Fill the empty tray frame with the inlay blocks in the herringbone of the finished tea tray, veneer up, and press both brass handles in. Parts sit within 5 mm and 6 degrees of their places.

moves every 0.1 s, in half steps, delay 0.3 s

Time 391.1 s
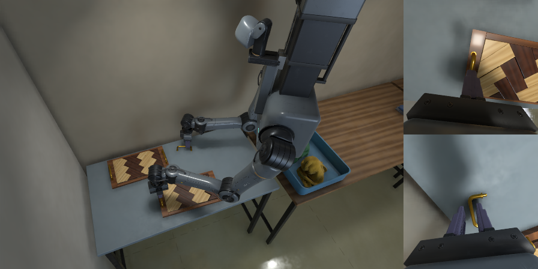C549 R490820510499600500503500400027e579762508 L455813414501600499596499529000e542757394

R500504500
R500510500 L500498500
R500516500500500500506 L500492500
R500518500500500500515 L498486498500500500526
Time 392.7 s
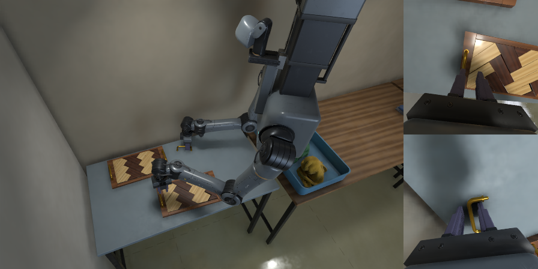C549 R490826509500600500503500400033e578762507 L460803417500600499596500530026e545758391

R500500500500500500504
hold
hold
R500500500500500500497
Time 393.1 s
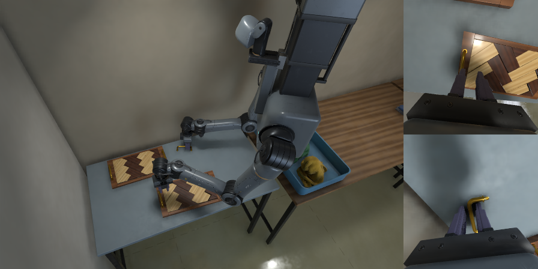C549 R490826509500600500503500400025e578762507 L461802417500600499595500530026e546758390

hold
hold
hold
R500502500
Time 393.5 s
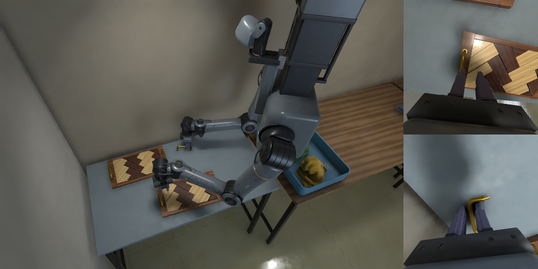C549 R489826509499600500503500400024e578762507 L461802417500600500595500530026e546758390

R500504500500500500493
hold
R500502500500500500493
hold
R500502498500500500497
hold
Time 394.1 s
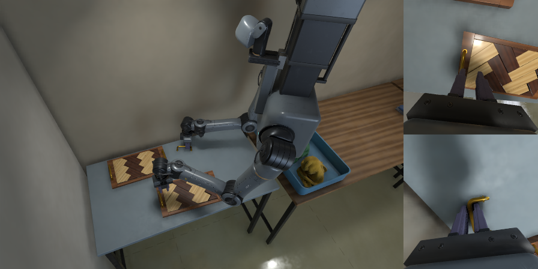C549 R490826509500600500503500400017e578762507 L461802417500600500595500530026e546758390

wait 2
R500498500500500500497
R500494500
R500490500
R500486500
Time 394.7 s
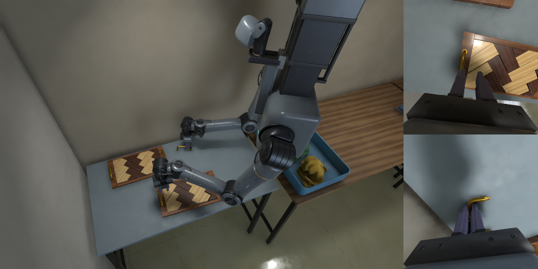C549 R489826509500600500503500400008e578762507 L461802417500600500595500530026e546758390

R501484496499496504500
R504482490498490510500
R505482483498482516500
R505482479497476520500
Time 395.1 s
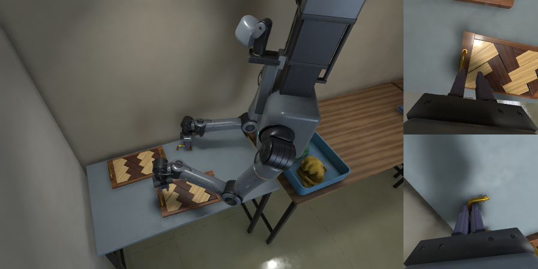C549 R490824509500600500503500400008e578762507 L461802417500600500595500530026e546758390

R506480477499474522500
R506480475500474524500
R506482475500474524500
R506484477500474524500
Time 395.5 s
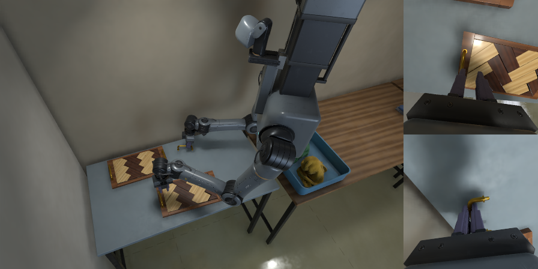C549 R490820506489599498515499401008e586763505 L461802417500600500595500530026e546758390

R504486476502474525500
R504486476504474525500
R504486476504476525500
R506486477504476525500
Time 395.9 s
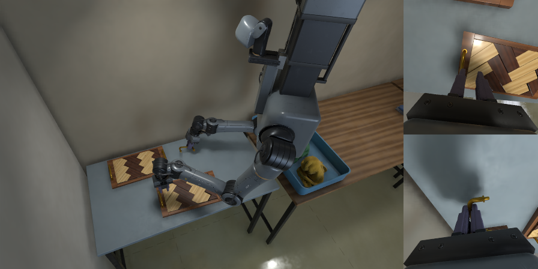C549 R492816501471596494535504406008e597763499 L461802417500600500595500530026e546758390

R506488477504476525500
R503492478506476525500e538490488
R503492480508478526500
R505492483508478526500
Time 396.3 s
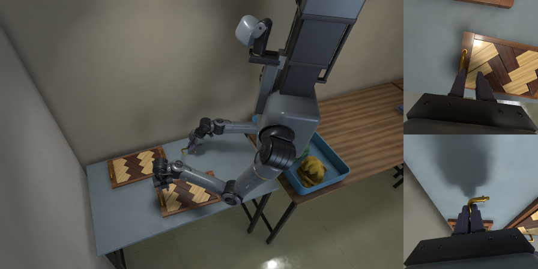C549 R493813496455589490550516415008e607761495 L461802417500600500595500530026e546758390

R505492483508478526500
R503492480508478526500
R505494481510480528500
R505494483512482528500 L502500502500500500503
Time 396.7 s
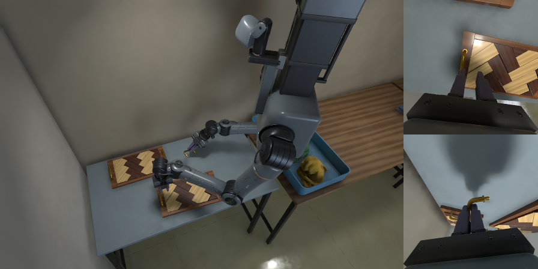C549 R493811491441580485560531426008e615759495 L461802417500600500595500530026e546758390

R504494484512482528500 L515500508
R504494484512482528500e524492518 L528500516
R504494484512482528500 L542502527500500502495
R502496484514484528500 L553504535
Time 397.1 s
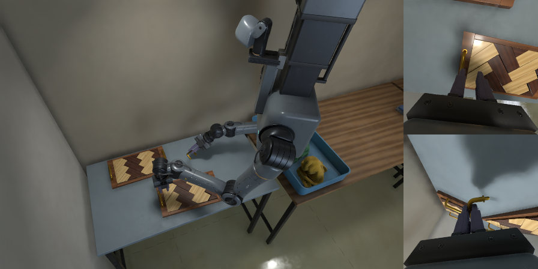C549 R494810487429567481562549439008e622758500 L461802417500600500595500530026e546758390

R504496486514486528500 L557500537
R504494486514486528500 L557496535500500500505
R504496484516486529500 L557496535
R504496484516488529500 L557496537
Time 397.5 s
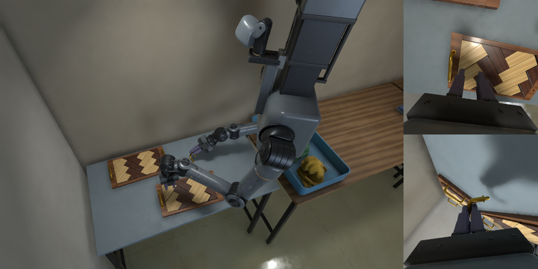C549 R495809484418553477557568454008e627756505 L470803423499600499595501530029e552760389

R504494486516490529500 L557496539500498500500
R504494486516490529500 L556498541
R504494488516490529500 L556496543
R504494490515492531500 L554494545
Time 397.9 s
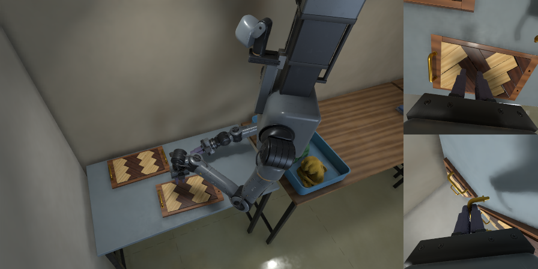C549 R495808480411537473544584468008e628756508 L483802431499600499595502530024e558761385

R502494490515494531500 L547496548
R502494490517494531500 L538498555500500500500
R503494492517496531500 L525498561
R503494492516496529500 L514496563
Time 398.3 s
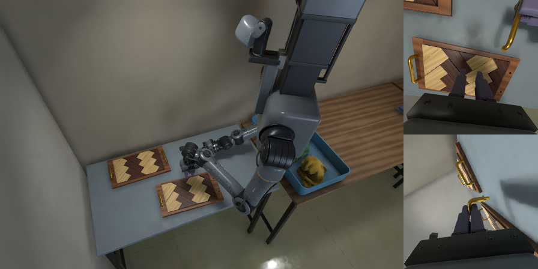C549 R496806478407519470525595481008e628756512 L495801441498600499595502531024e561762382

R501494494512498524500 L507498556
R501496496509498518500 L501500549
L500500536500498500500
R500500500502500502500 L502498527
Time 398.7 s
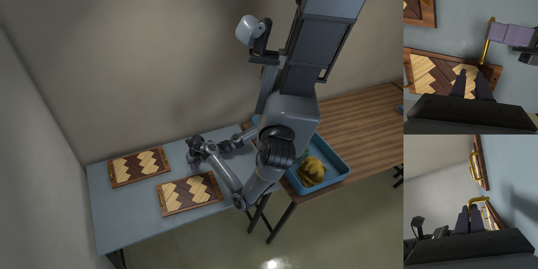C549 R497805476405501468503600495008e624757514 L502800453498600499595502531024e558761387

L501500516
L500500510
L501500506
hold
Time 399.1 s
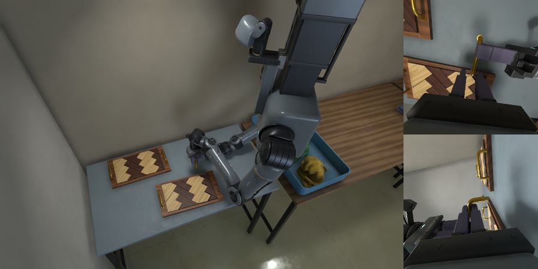C549 R497804476406495467495600499008e622758515 L502800462498600498595502532024e555760392

hold
hold
hold
L500504502502500500496
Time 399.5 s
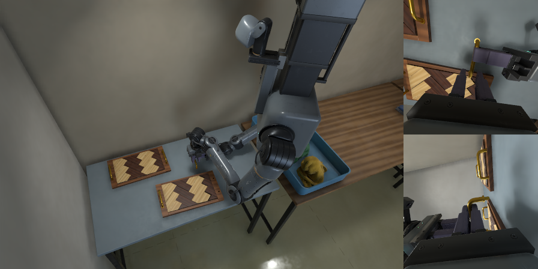C549 R497804475406495467495600499008e622758515 L502800464498600499595502532024e554760394

L499510504
L499514506500500498500
L499514508501500496506
L499514508503500496500
L499514508
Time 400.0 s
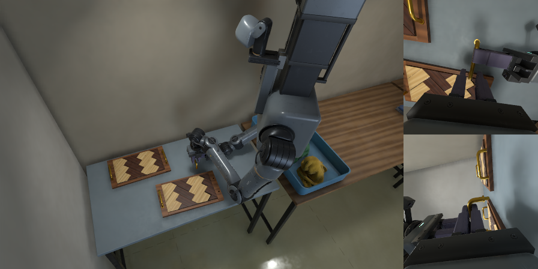C549 R497804475406495467495600499008e622758515 L502802464498600499595502532022e555760394

L499516506
L499514506
L499512504
L500510502
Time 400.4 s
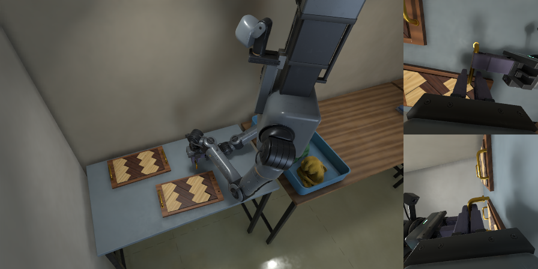C549 R497804475406495467495600499008e622758515 L502805466501600500595499532020e557760397

hold
hold
hold
hold
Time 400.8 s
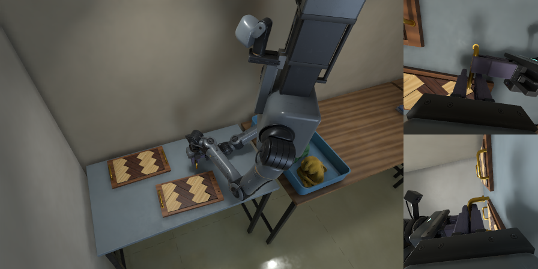C549 R497804475406495467495600499008e622758515 L502808467501600500595499532020e557760398

hold
L500500500500500500480
hold
hold
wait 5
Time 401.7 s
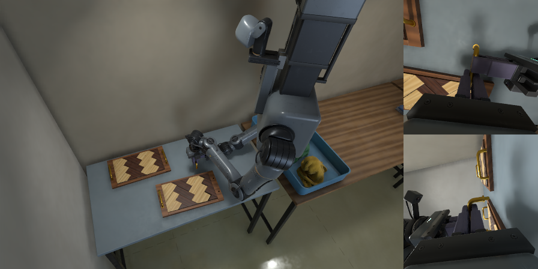C549 R497804475406495467495600499008e622758515 L502808467500600501595499532009e557760398

hold
hold
R500500500500500500515
hold
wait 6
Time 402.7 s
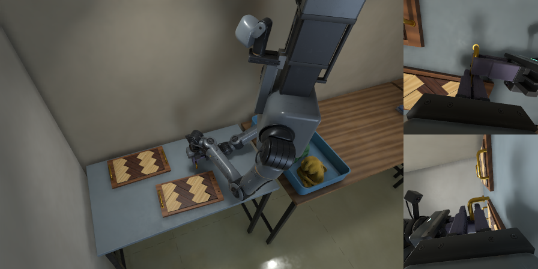C549 R497804475406495467495600499023e622758515 L502808467500600501595499532008e558760398

R506500501
R516500504e515496496
R534500513
R550496520500500500540
R553486526501502496540
R548476532502506490540
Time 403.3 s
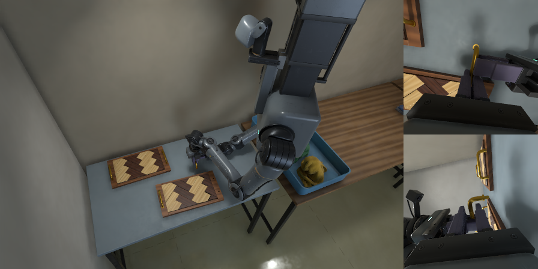C549 R498804476406495467495600499023e624757515 L501808467500600501595499532008e557761398

R539468534502508486540 L501500496
R531462533502508486540 L502500490
R529458537504508486540 L507502481
R531456537504508484527 L513502472
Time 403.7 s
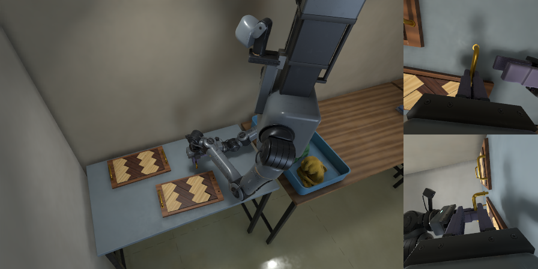C549 R509801482405499469499600500038e635752518 L502808467500600501595499532008e557761398

R531456537504508484500 L522502463
R528458539504510486500 L527502458
R524466530502508490500 L531500456500502500500
R517478521501504492500 L535500459
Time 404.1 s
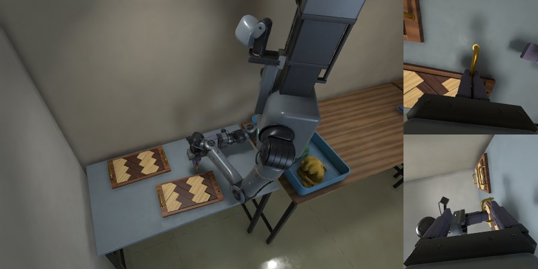C549 R516792490404511475511599503093e648743520 L503808463500600501595500532008e559761394

R507488509501502496500 L538500463498502500500e529502456
L539500468
L541500468498500502500
L541500470
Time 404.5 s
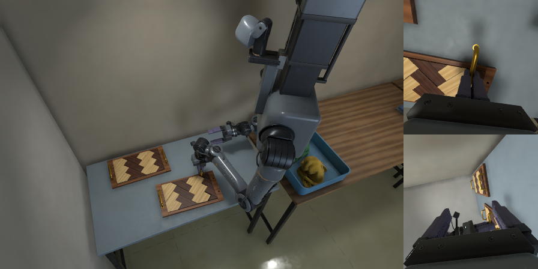C549 R522785496404520480520598504093e655735523 L510808453500600501595500531008e565763384

L543502468
L542504466
L542504464498502500500
L538504463
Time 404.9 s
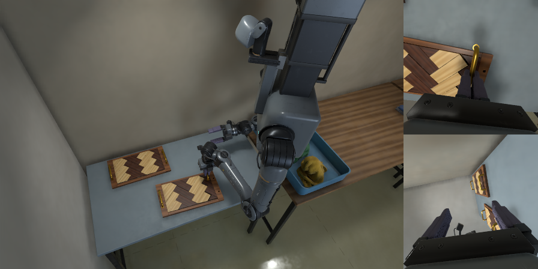C549 R522784497404521481520598504093e656735523 L519808446499600499595501531008e570762374

R500500500 L535506467
L537510473500500500500
L525516484
L509518493
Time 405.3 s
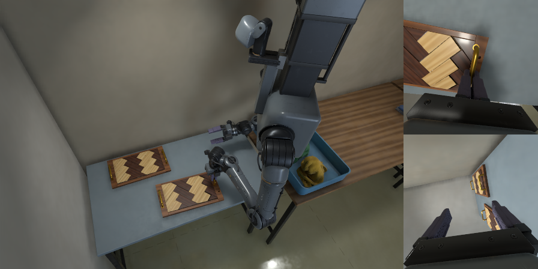C549 R522784497404520481520598504093e656735523 L528809438499600499595501530008e575760364

L500514498
L500508500
L500504500
hold
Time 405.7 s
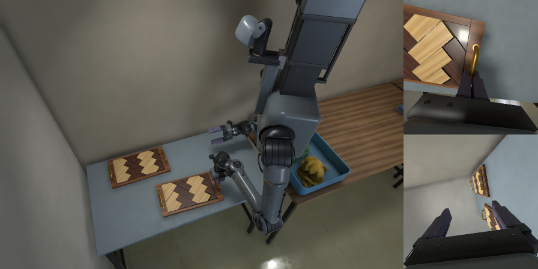C549 R522784497404520481520598504093e656735523 L534812434499600499595501530008e579758359

hold
hold
hold
hold
hold
